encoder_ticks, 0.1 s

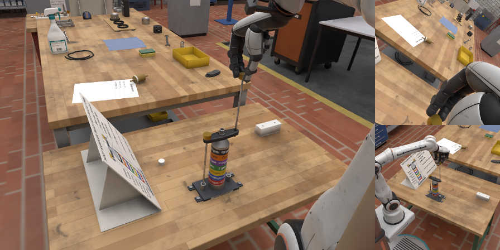R joints 22 -16 108 1 62 -48, 526 -110 428, 2 -2 -100, 100 5 2, 15, tips 21 50 176, 34 84 178, 9 88 177, -15 61 80, -31 60 72. Torso joints 505. Base. Camera -100 295 725, 78 -30 -55, -34 -94 3
2299,1870,3278,2059,2755,1499,15,21,50,176,34,84,178,9,88,177,-15,61,80,-31,60,72,505,0,0,2048

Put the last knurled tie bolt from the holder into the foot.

2301,1868,3304,2077,2728,1495,0,23,70,169,32,74,174,8,77,173,-15,61,79,-30,59,72,505,0,0,2048
